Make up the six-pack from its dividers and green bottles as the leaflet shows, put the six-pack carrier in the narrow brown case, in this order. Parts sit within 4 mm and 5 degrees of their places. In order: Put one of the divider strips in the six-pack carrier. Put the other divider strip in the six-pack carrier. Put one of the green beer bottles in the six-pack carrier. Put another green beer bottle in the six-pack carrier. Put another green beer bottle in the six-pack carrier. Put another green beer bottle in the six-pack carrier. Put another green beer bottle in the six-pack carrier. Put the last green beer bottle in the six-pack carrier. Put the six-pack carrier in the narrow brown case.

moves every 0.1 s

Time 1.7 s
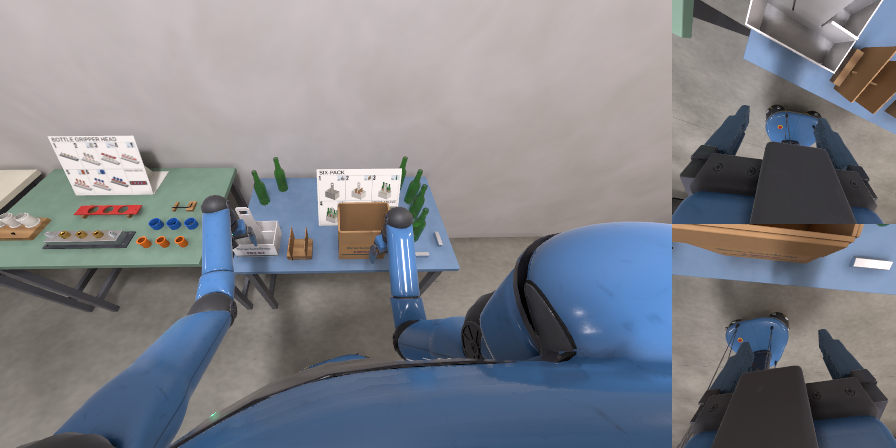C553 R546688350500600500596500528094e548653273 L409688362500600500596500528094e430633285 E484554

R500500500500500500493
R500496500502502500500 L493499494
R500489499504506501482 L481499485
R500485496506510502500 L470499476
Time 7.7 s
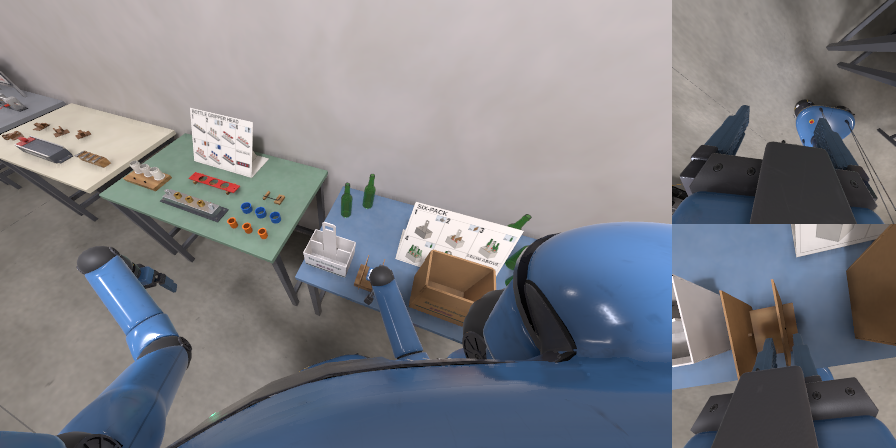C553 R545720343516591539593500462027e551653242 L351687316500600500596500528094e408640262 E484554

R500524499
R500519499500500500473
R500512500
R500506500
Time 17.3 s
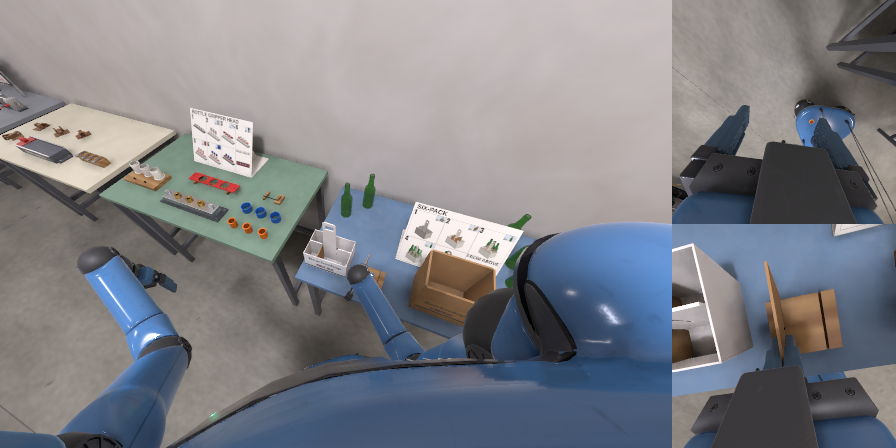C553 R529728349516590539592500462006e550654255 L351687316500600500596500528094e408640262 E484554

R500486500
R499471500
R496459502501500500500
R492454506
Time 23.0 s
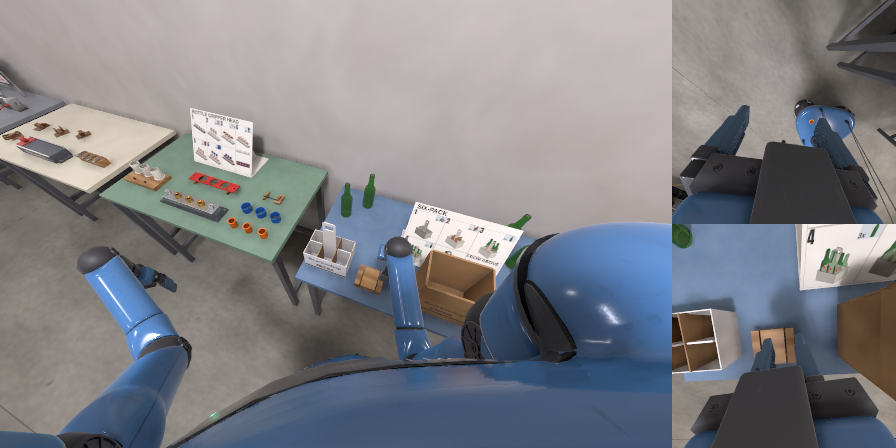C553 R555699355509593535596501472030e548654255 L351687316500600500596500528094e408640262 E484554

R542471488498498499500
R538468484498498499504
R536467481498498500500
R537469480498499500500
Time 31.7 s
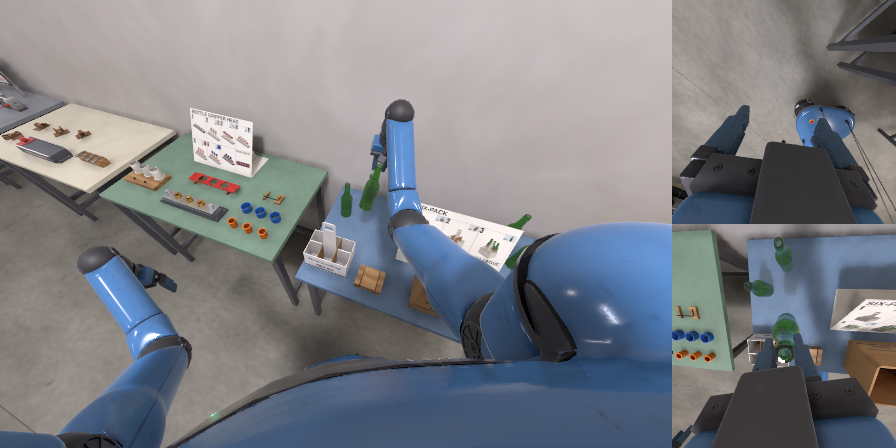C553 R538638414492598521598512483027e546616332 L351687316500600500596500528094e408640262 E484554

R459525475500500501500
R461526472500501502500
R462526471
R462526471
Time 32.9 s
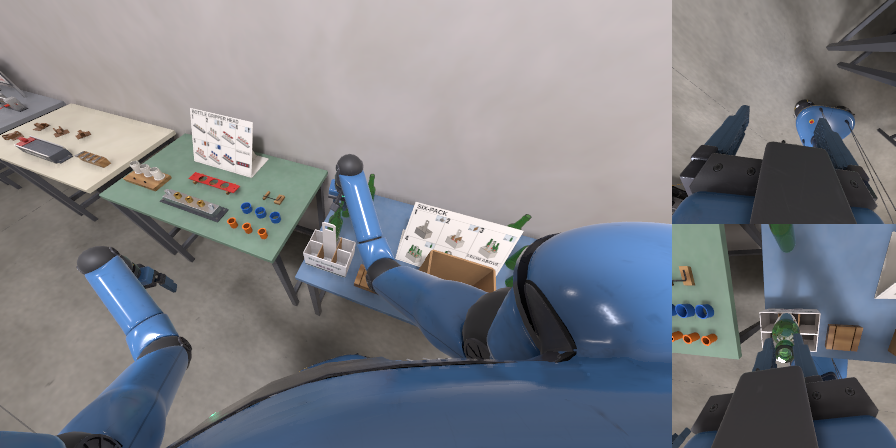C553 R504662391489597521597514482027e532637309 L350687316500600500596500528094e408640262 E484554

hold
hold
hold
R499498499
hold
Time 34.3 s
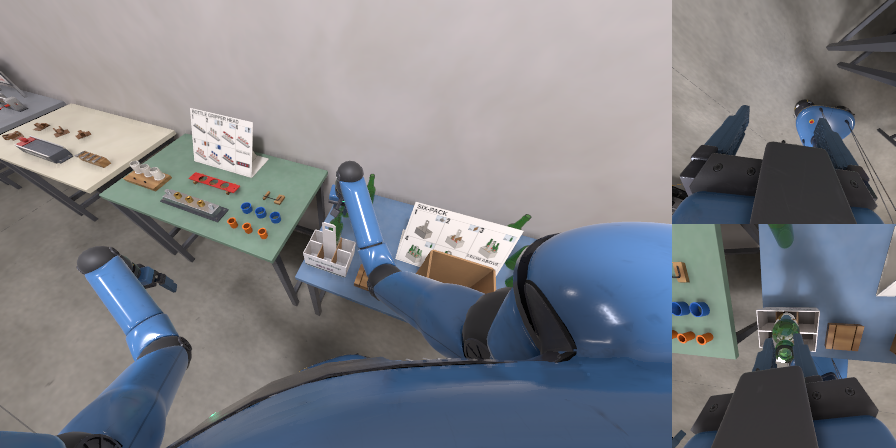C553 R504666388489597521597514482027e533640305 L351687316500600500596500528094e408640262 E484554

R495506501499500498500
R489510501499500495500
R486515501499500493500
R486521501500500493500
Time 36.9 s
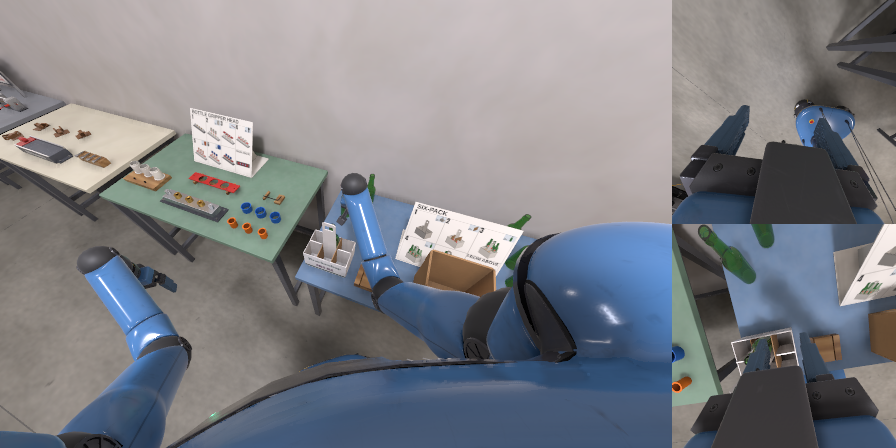C553 R524670388513594532592500460044e537644298 L351687316500600500596500528094e408640262 E484554

R554496498503506498500
R553495498503506498500
R553495498503505498500
R553496497503505498500
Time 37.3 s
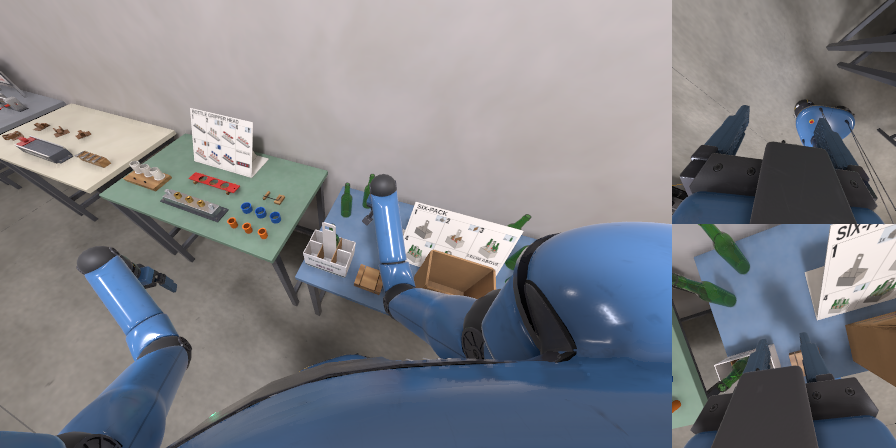C553 R548668388518592535588500453044e544647295 L351687316500600500596500528094e408640263 E484554

R553498496503506498500
R553498495503505498500
R553499494502505498500
R553500492502505498500
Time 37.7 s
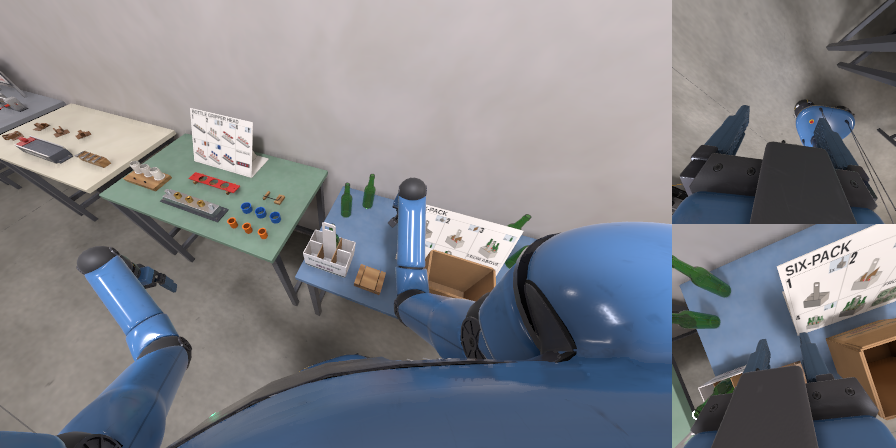C553 R571668385523590537584500446044e551648291 L351687316500600500596500528094e408640262 E484554

R553501491502505498500
R552502490503505498500
R552503488502504498500
R551503487502504498500
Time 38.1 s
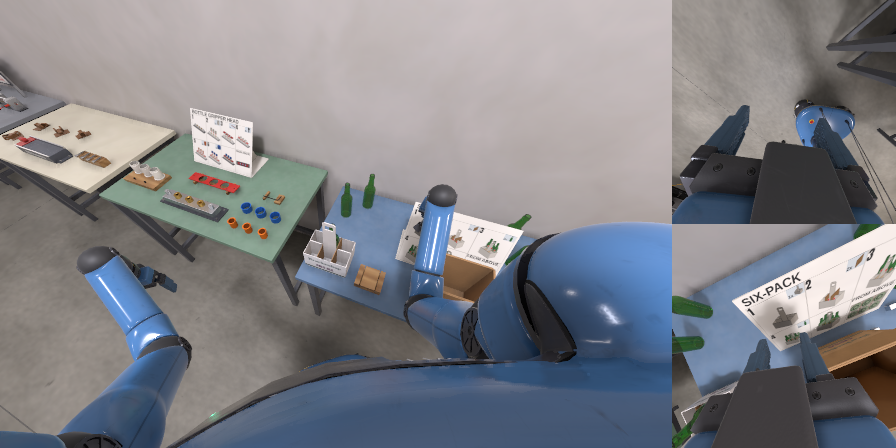C553 R591668382527588538581501441044e557649288 L351687316500600500596500528094e408640262 E484554

R551504486502504498500
R551506484502504498500
R550507484502504498500
R550507483502504498500
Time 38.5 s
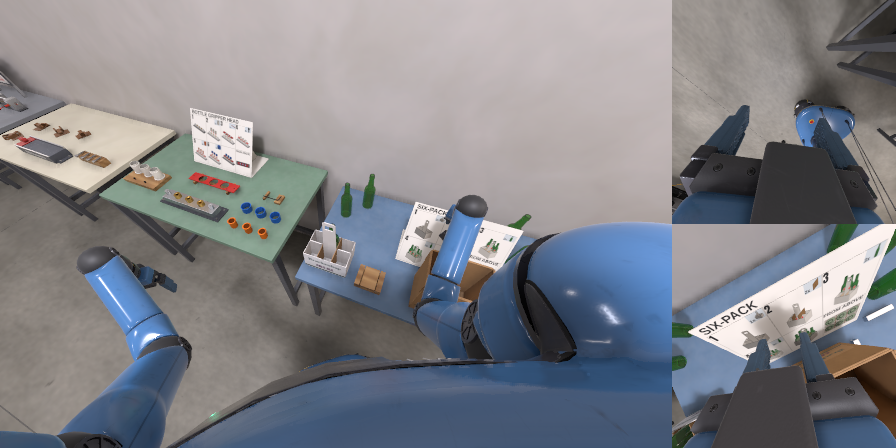C553 R614671375531587539577500436044e563649286 L351687316500600500596500528094e408640262 E484554

R550507483501503499500
R549507483501503499500
R549507483502504498500
R550507483502504498500
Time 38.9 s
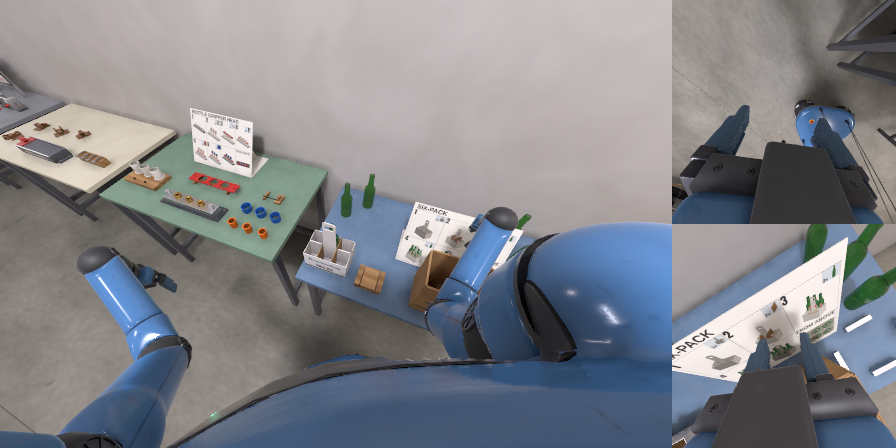C553 R639675367535585539573500432044e569648284 L351687316500600500596500528094e408640262 E484554

R549507483501503498500
R549507482501503498500
R549507482502504498500
R550508482502504498500
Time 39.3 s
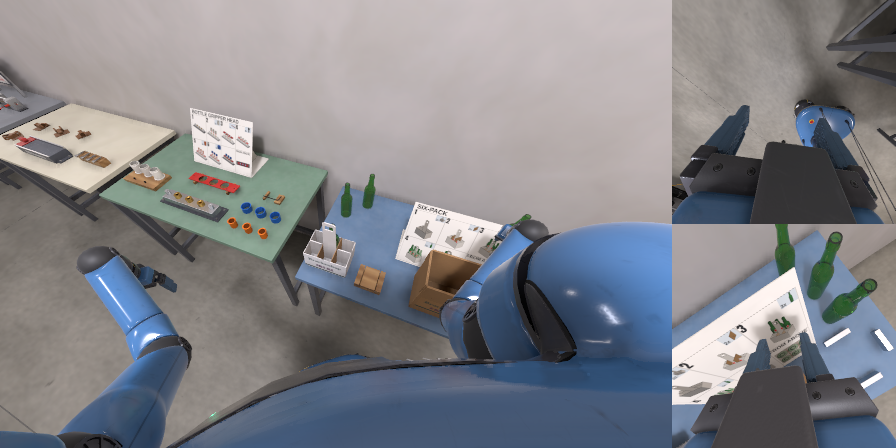C553 R661678359539583539570500428044e578645285 L351687316500600500596500528094e408640262 E484554

R549507483501503498500
R549507483501503498500
R549507483501504498500
R549507483501504498500
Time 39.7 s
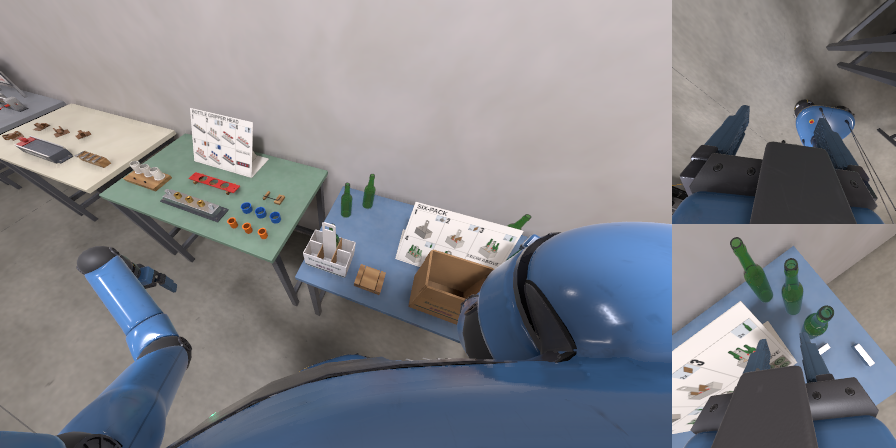C553 R683682351544581538566500425044e590639285 L351687316500600500596500528094e408640262 E484554

R547506483502503499500
R539505486501503499500
R529503490
R515501495500501499500
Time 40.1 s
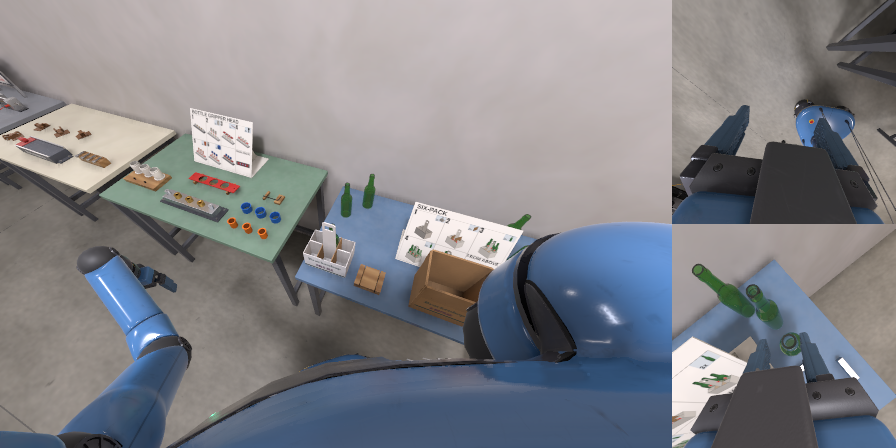C553 R698684345546580538563500423044e602631286 L350687316500600500596500528094e408640263 E484554

hold
hold
hold
hold
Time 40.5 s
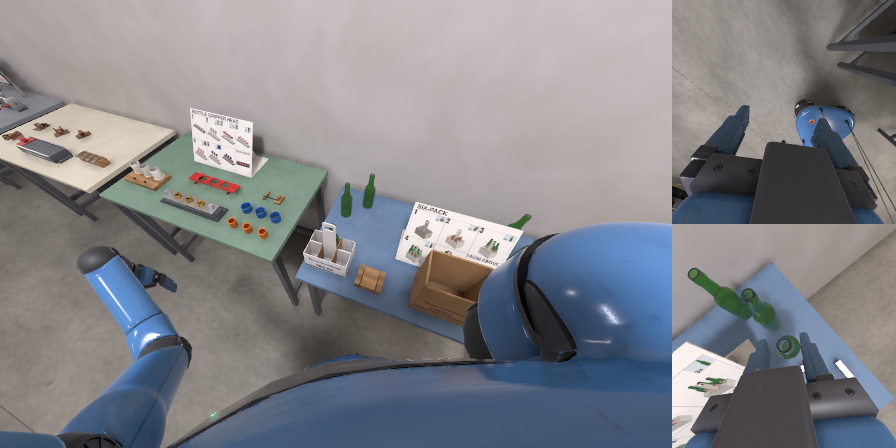C553 R701684345547580538563500422044e603631286 L351687316500600500596500528094e408640262 E484554

hold
R501501500
R501501501
hold
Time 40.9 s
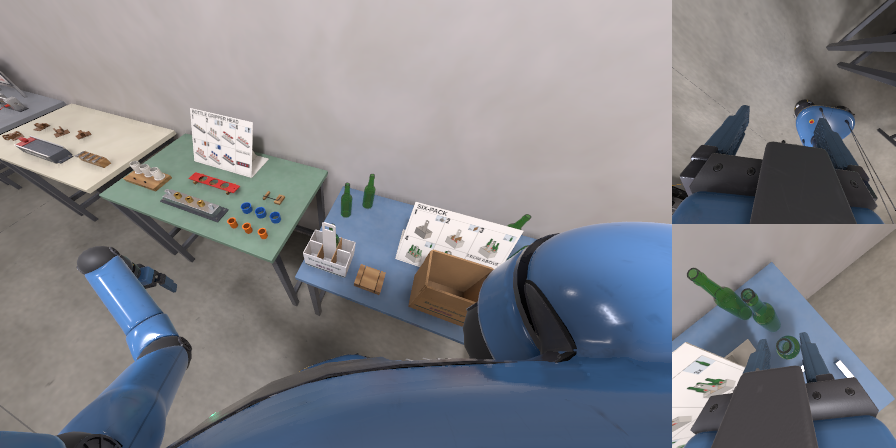C553 R701684345547580538563500422044e603630286 L350687316500600500596500528094e408640263 E484554

hold
hold
R500512501
R501523503
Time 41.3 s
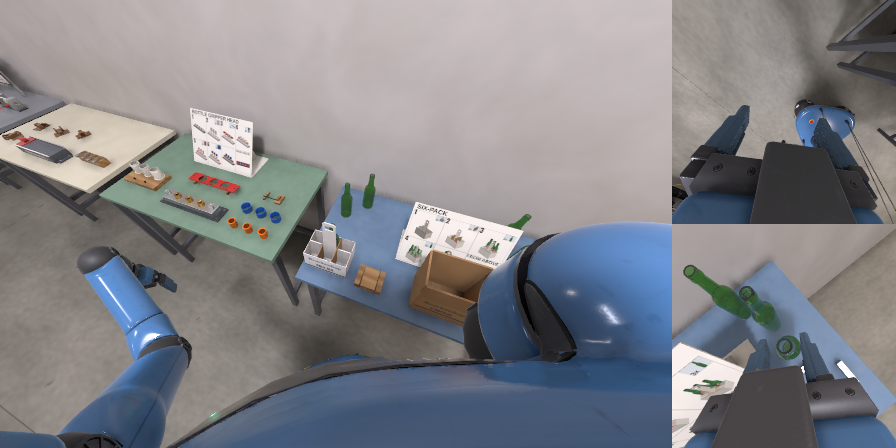C553 R701686345547580538563500422044e603630287 L351687316500600500596500528094e408640263 E484554

R501523503
R500518501500500500460
R500511500500500500460
R500504499501500500460
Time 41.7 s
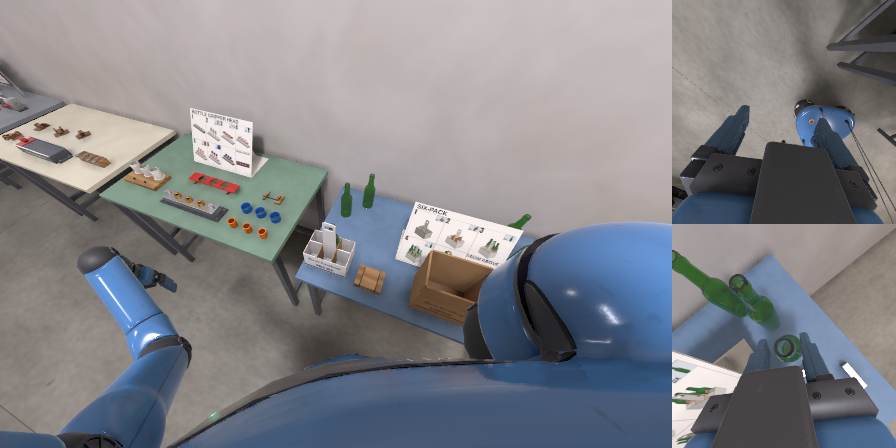C553 R701695346547580538563500422037e605628288 L350687316500600500596500528094e408640262 E484554

R500500499
R499500499500500500470
hold
hold
hold
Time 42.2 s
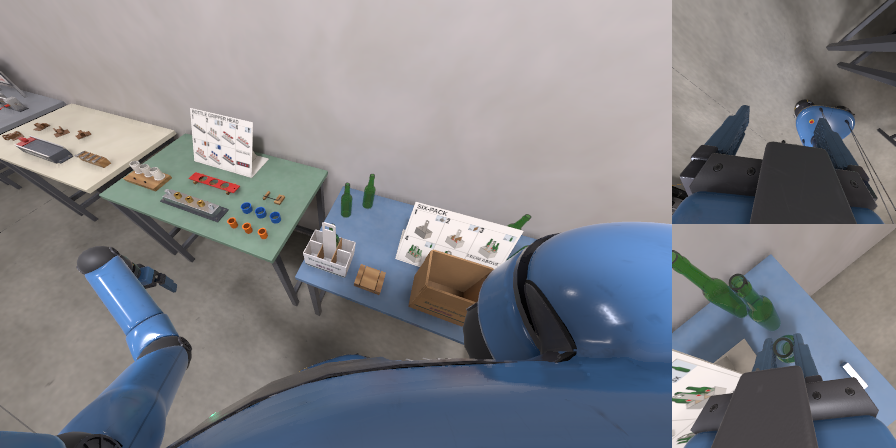C553 R701695346547580538563501422028e605628288 L351687316500600500596500528094e408640262 E484554

hold
R500485500
R498470499
R491459494
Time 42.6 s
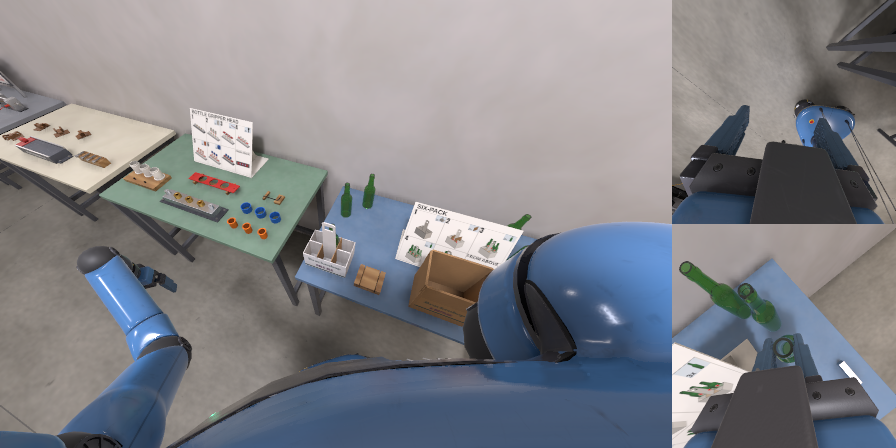C553 R700687345546580538563500422028e603630287 L350686316500600500596500528094e408640262 E484554

R480456489
R473455485500499499500
R468458486
R463463491
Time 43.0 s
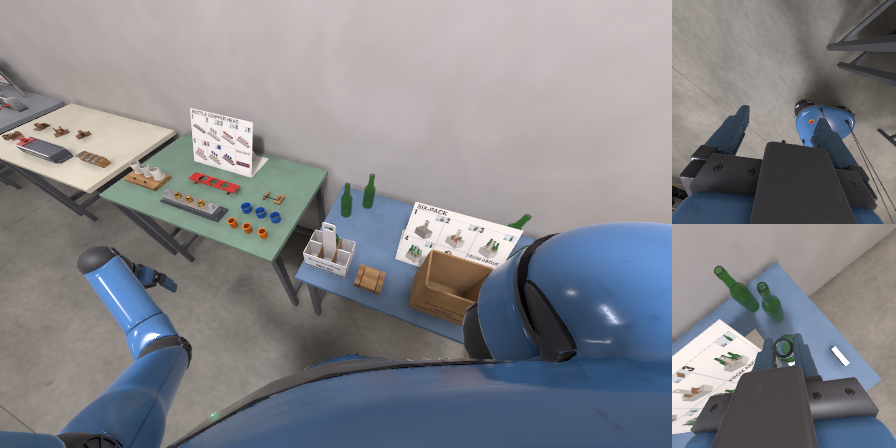C553 R688668340546580538563500423028e593639282 L351687316500600500596500528094e408640263 E484554

R459468498500499500500
R455475507501498500500
R453481514
R452486517500499500500
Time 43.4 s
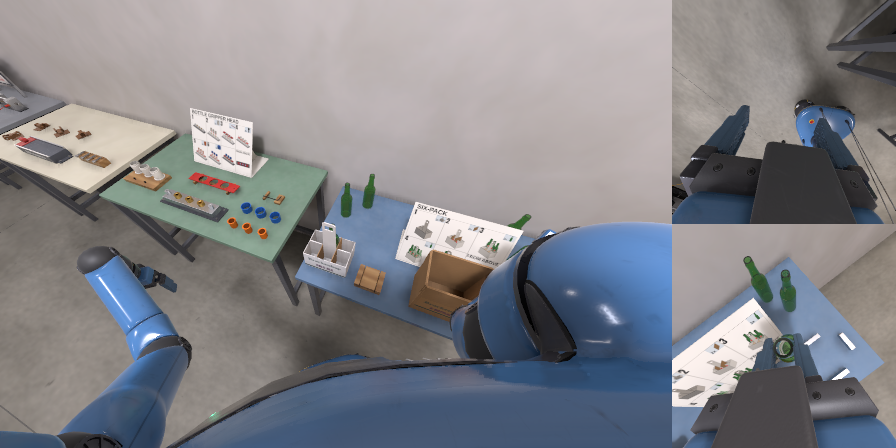C553 R668658343546580539565500424028e582645280 L350687316500600500596500528094e408640262 E484554

R450489519500499500500
R450493521500498500500
R451495522
R451496522501499500500
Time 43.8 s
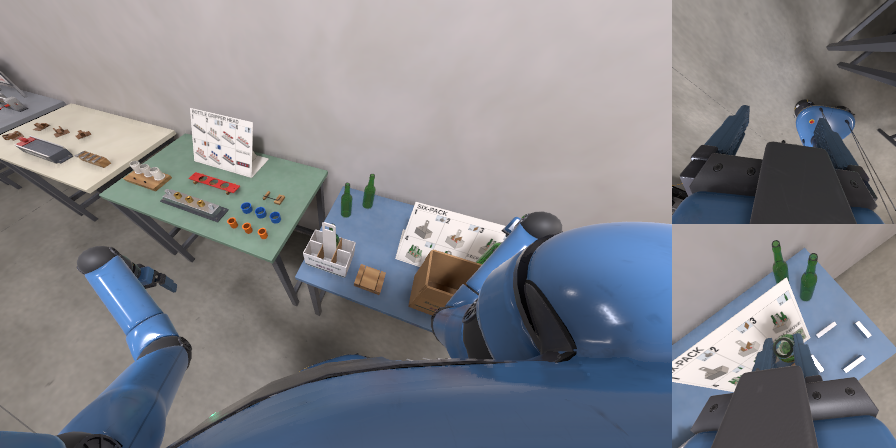C553 R646656352545580539566500425028e572648280 L351687316500600500596500528094e408640262 E484554

R451496522501499500500
R451496522500498500500
R451496521
R451496521
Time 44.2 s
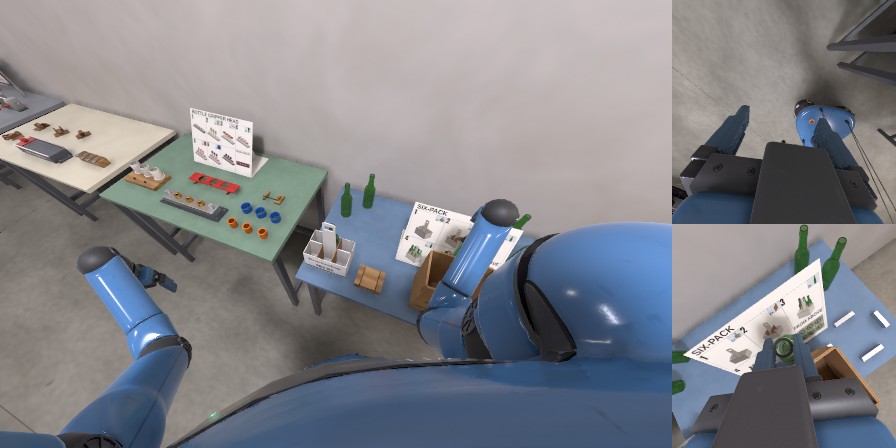C553 R625654362545580540567500426028e563650281 L351687316500600500596500528094e408640262 E484554

R451496521501499500500
R451497521501498500500
R451497519
R450497518500499500500
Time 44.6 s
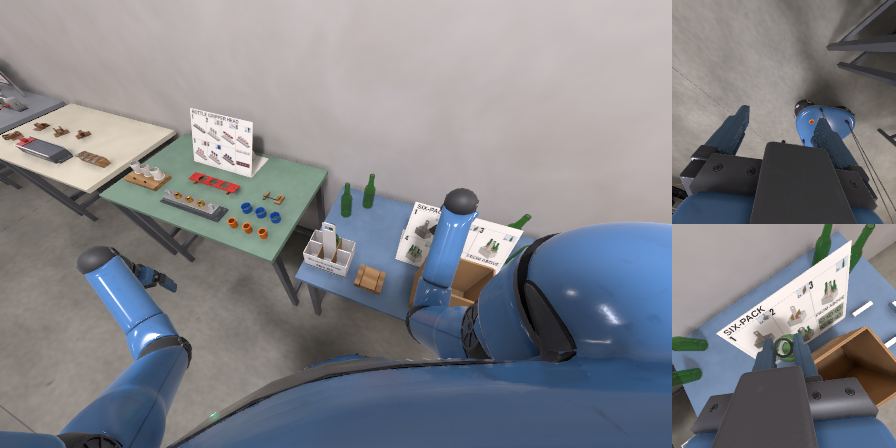C553 R603653371544580541568500427028e557650283 L351687316500600500596500528094e408640262 E484554

R450497518500498500500
R450498516
R449499515
R448499513500499501500
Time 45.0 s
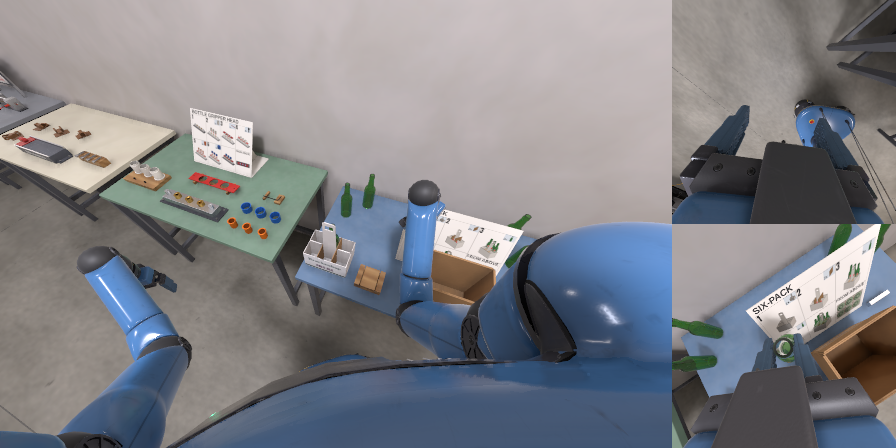C553 R581653378544580542569500428028e551650286 L351687316500600500596500528094e408640262 E484554

R448500512500498501500
R448500511
R448500510500498500500
R448500510
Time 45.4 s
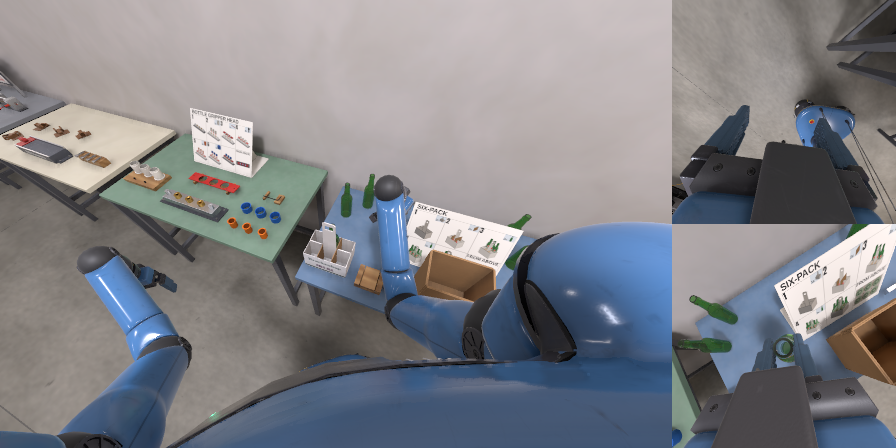C553 R560653382543580542571500429028e544648290 L351687316500600500596500528094e408640262 E484554

R448502509
R448501511501499500500
R449501514501498500500
R451501518
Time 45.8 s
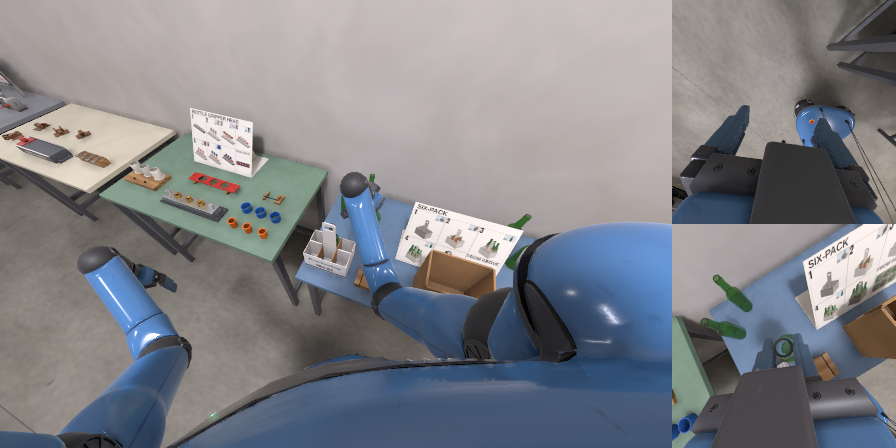C553 R535654389542579544572500431028e536645295 L351687316500600500596500528094e408640262 E484554

R452502521500498501500
R453502524
R454501526500498500500
R453500523
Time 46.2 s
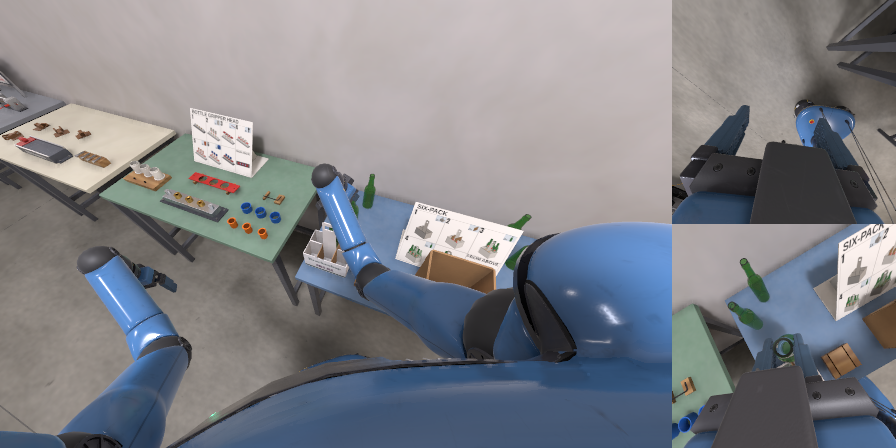C553 R514655400541580544573500432028e525638305 L351687316500600500596500528094e408640262 E484554

R451499519
R449499514500498501500
R449501507
R453509494500498500500
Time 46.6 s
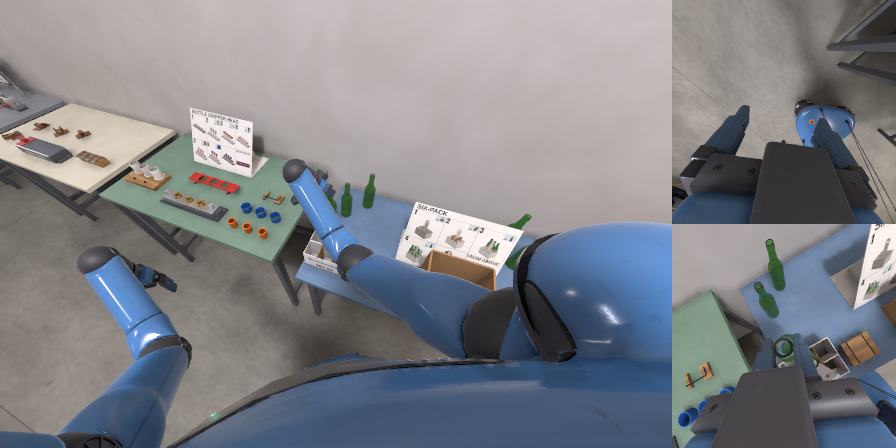C553 R492656404540580545574500433028e513627313 L351687316500600500596500528094e408640262 E484554

R459516483
R471518479
R482514481500499501500
R492508489
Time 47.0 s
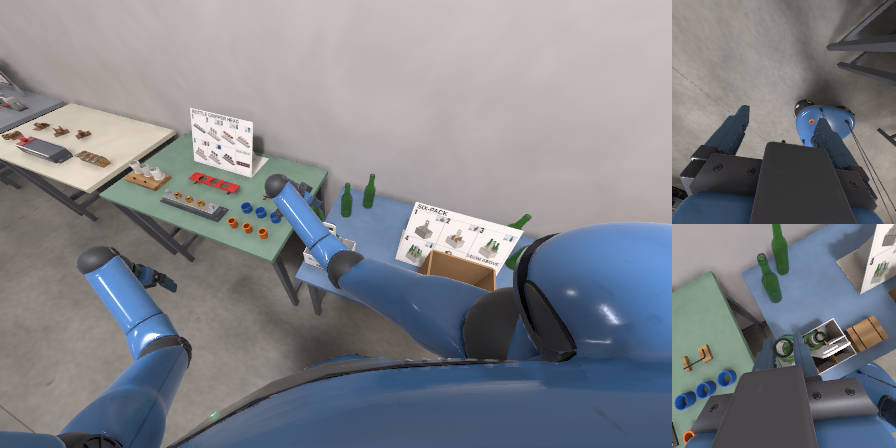C553 R480663397539580546576500435028e508627309 L351687316500600500596500528094e409640262 E484554

R499502496
hold
hold
R500504498
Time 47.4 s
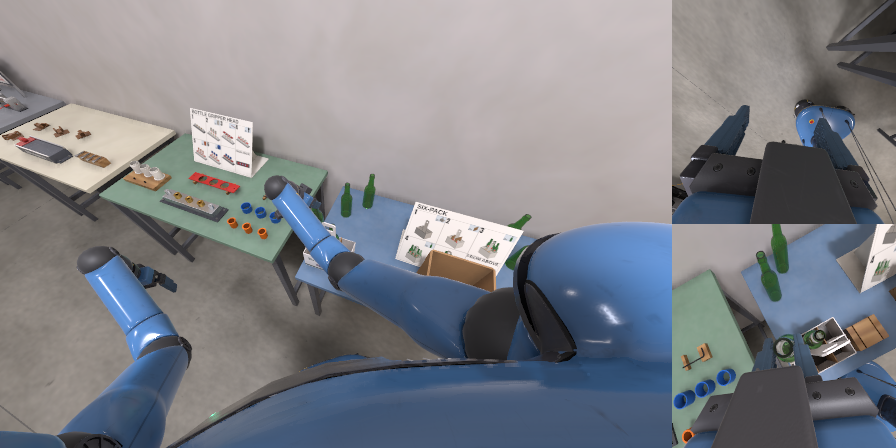C553 R480664396539580546576500435028e507628308 L351687316500600500596500528094e408640262 E484554

R500508495
R501507493
R502505494
R503505494500500499500
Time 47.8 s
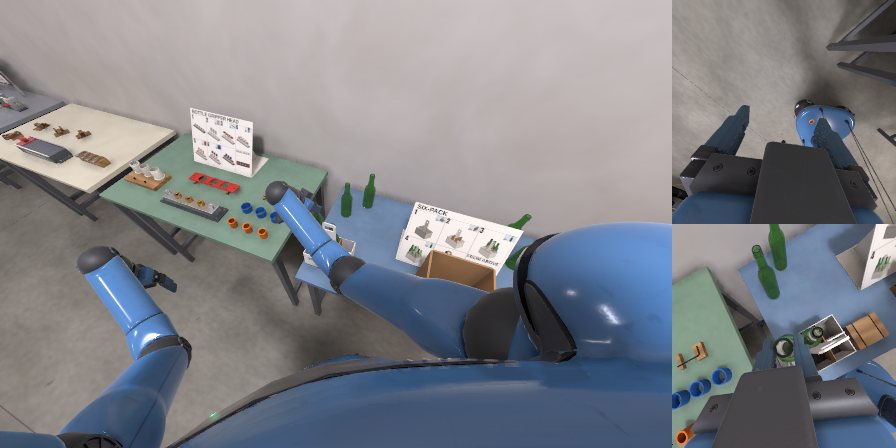C553 R481668394539580546576500435028e508630306 L351687316500600500596500528094e408640262 E484554

R502505494
R501506496
R500509499
R500518500
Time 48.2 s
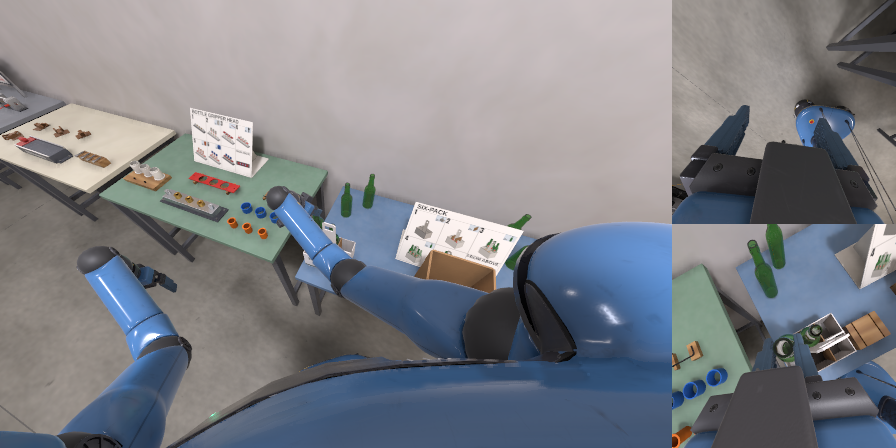C553 R481672393540580546576500435028e509631305 L351687316500600500596500528094e408640262 E484554

R500527501
R500537501
R500542501
R500536500
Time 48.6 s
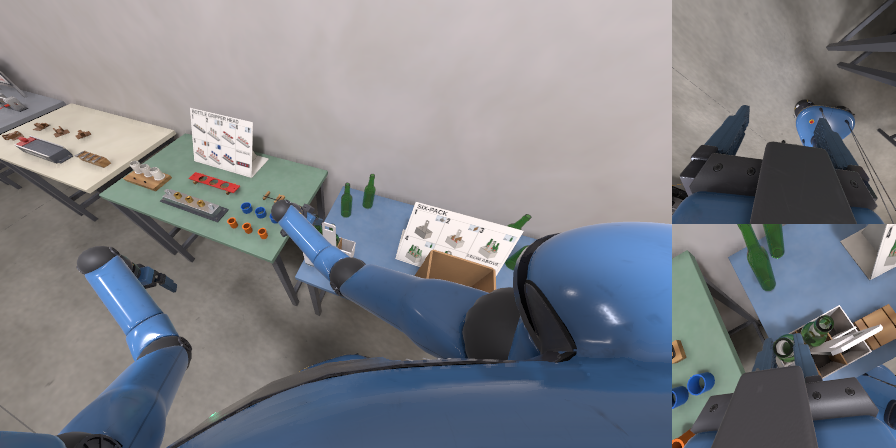C553 R481688393540579546575499434028e509630306 L351687316500600500596500528094e408640262 E484554

R500526500500499501517
R499514499
R500506499500500500500
hold
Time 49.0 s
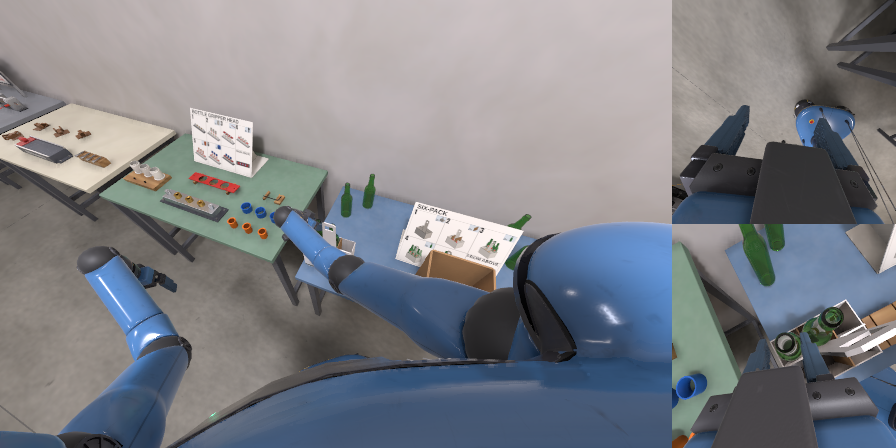C553 R481694394540579546576500435045e508629307 L351687316500600500596500528094e408640262 E484554

hold
hold
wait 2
R501485500500499500500
R503469501500498500500
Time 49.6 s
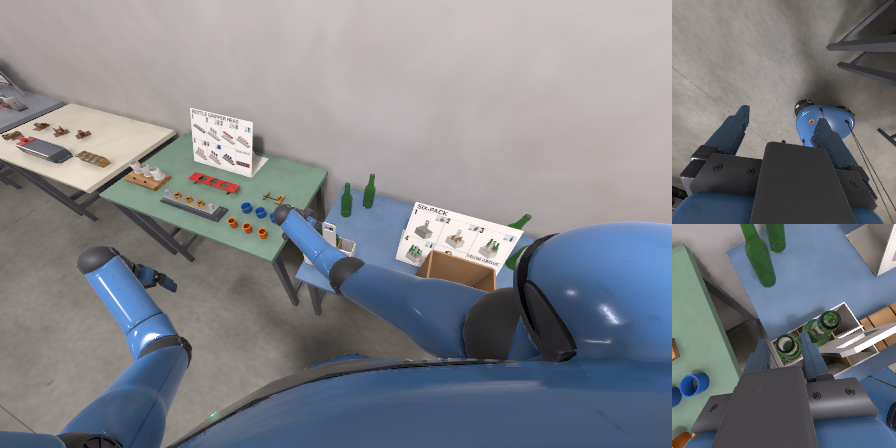C553 R481690394539580546577500436045e509630306 L351687316500600500596500528094e408640262 E484554

R508458503501496499500
R516454507501495499500
R527458512501495499500
R536467517501494499500
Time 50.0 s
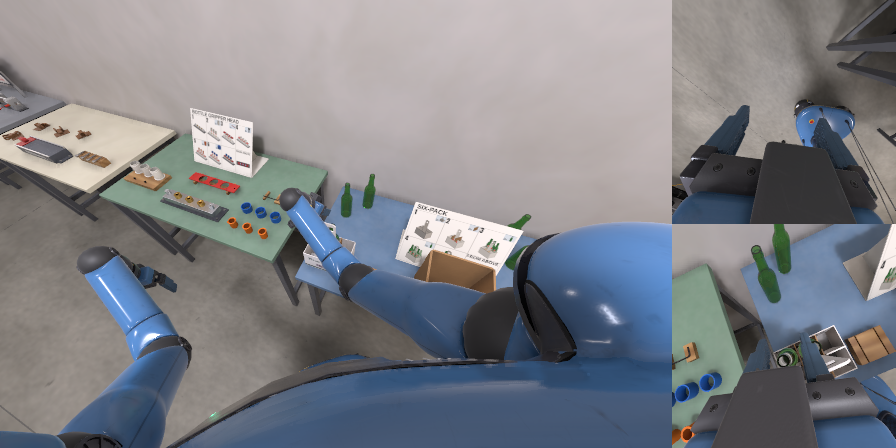C553 R490671398536579551581500442045e514635304 L351687316500600500596500528094e408640263 E484554

R544480520501494499500
R548490521501495499500
R550498520501495499500
R550501519501495499500
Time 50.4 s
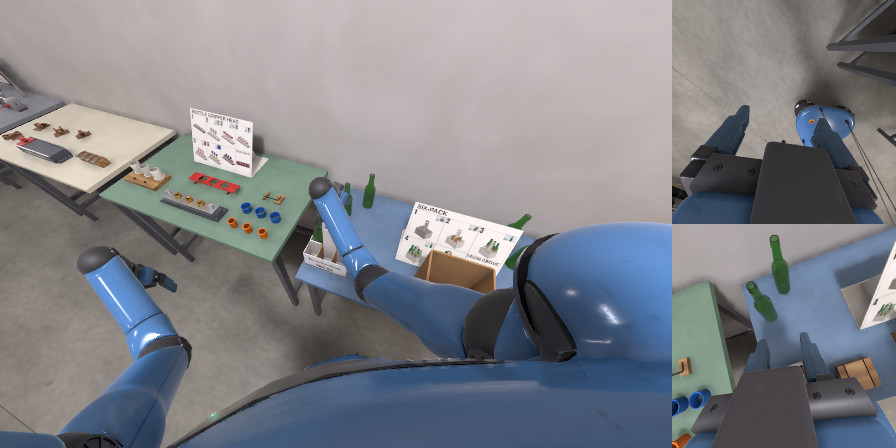C553 R508668405532578554586500448045e525638304 L351687316500600500596500528094e408640262 E484554

R551503515501495499500
R551502512502494499500
R552503507502494499500
R553502502501495499500
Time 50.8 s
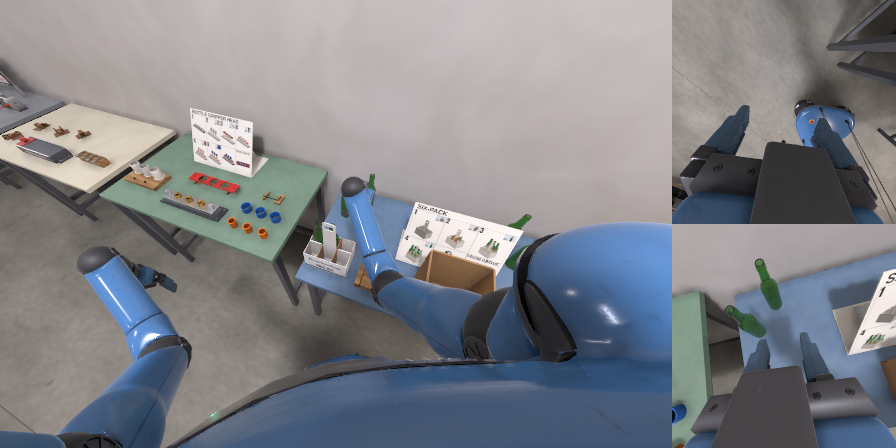C553 R531669411528576558590500456045e536642302 L351687316500600500596500528094e408640262 E484554

R553501497501495499500
R552500493502494500500
R551500488501494500500
R550500485501495499500
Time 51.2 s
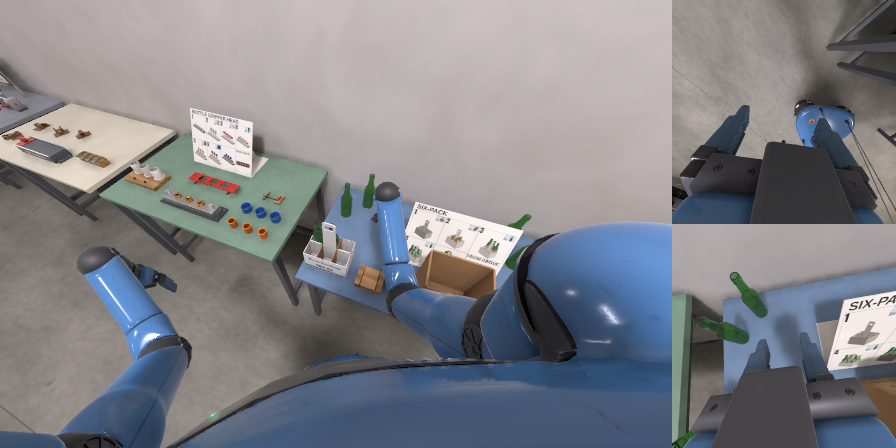C553 R556670407523575562594500465045e545647295 L351687316500600500596500528094e408640262 E484554

R550500483501495499500
R550499482501495499500
R550499481501494500500
R549500481502494500500
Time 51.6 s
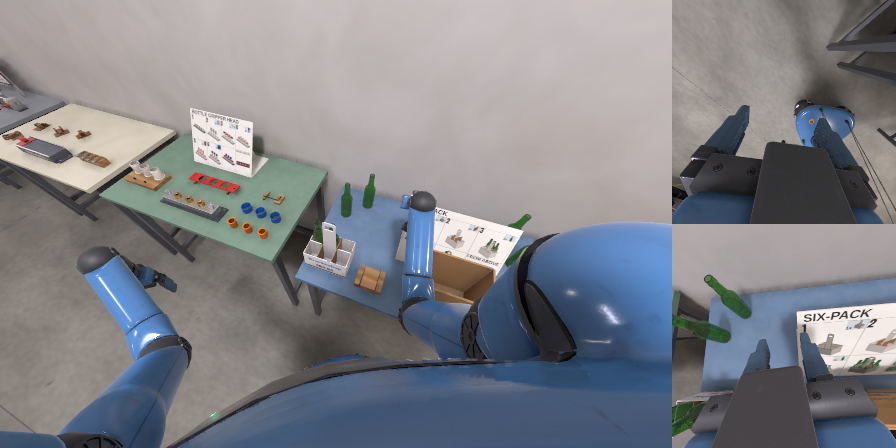C553 R579669399517574565596500474045e553650287 L351687316500600500596500528094e408640262 E484554

R549500482502495499500
R549499482501495499500
R549499481501495500500
R550500481501495500500
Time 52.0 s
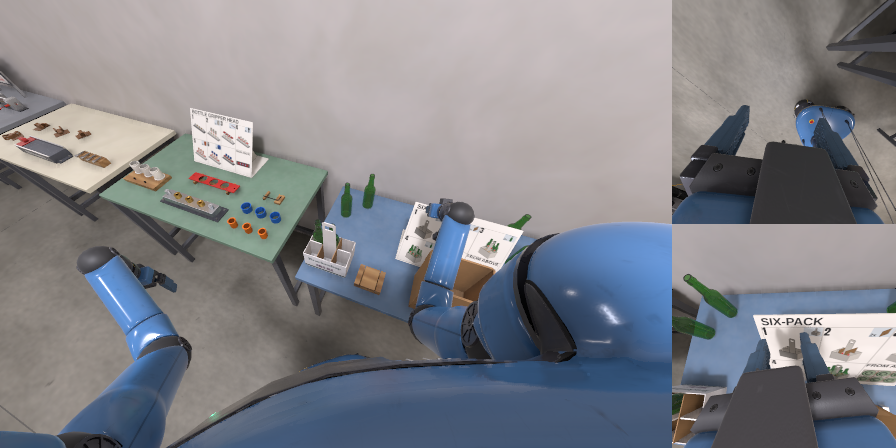C553 R600669391512572568598500482045e559650282 L351687316500600500596500528094e408640262 E484554

R550501481501495500500
R549500482501494499500
R549499482501494499500
R548499482501495500500
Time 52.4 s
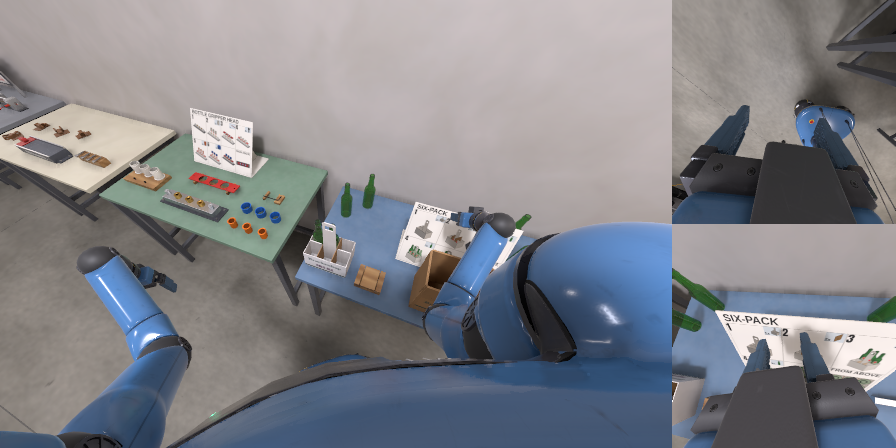C553 R622669382507571570600500491045e567649282 L351687316500600500596500528094e408640262 E484554

R539500485501496500500
R529500489500497500500
R515499494
R504499498
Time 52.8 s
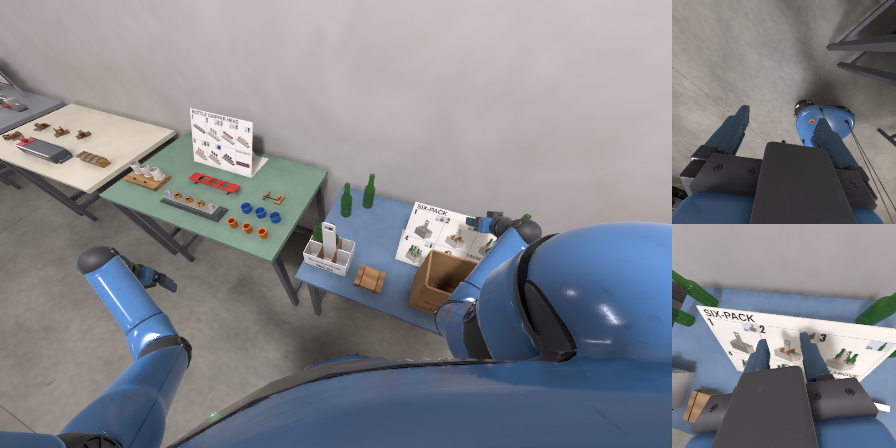C553 R632669379504571571600500494045e574647283 L350686316500600500596500528094e408640263 E484554

hold
hold
hold
hold
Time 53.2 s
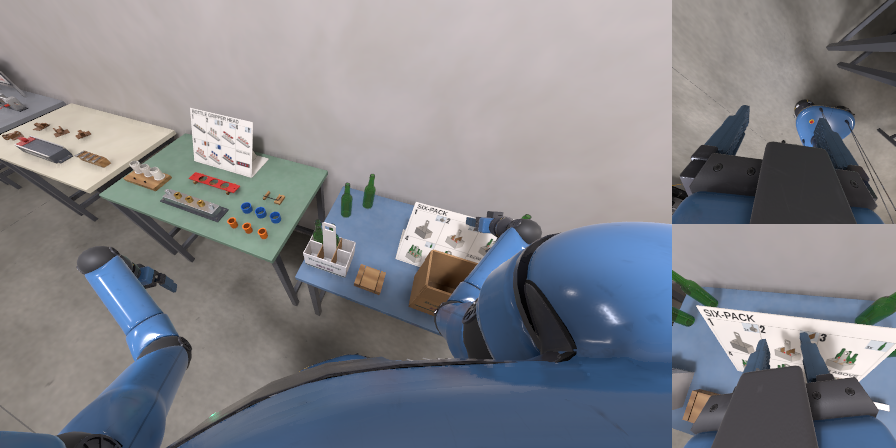C553 R632669378504571570600500494045e574647283 L351687316500600500596500528094e408640262 E484554

B500498500
B499491499
B498481497
B497471496
